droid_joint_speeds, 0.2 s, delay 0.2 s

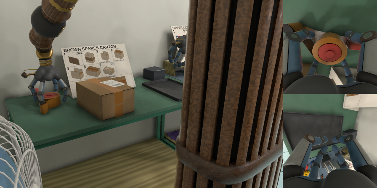R joints -40 -12 66 121 24 -87 29, 558 -447 987, 51 4 -86, 60 -73 32, 28, tips 0 -24 179, 24 0 179, 0 24 179, -24 0 179. L joints 20 48 -61 43 42 -77 -115, 807 231 837, 0 0 -100, 68 74 0, 131, tips 0 76 179, 76 0 179, 0 -74 179, -75 0 179. Torso joints 552. Base. Camera -439 622 1296, 73 -59 -33, -63 -78 1

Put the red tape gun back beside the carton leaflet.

[0.00, 0.00, 0.00, 0.00, 0.00, 0.00, 0.00, 0.86, 0.000, 0.000, 0.000, 0.000, 0.000, 0.000, 0.000, 0.000, 0.000, 0.000, 0.000, 0.000, 0.05, -0.01, -0.01, 0.10, -0.02, -0.07, 0.03, 0.32, 0.000, 0.000, 0.000, 0.000, 0.000, 0.000, 0.000, 0.000, 0.000, 0.000, 0.000, 0.000, 0.000, 0.000, 0.000, 0.00]
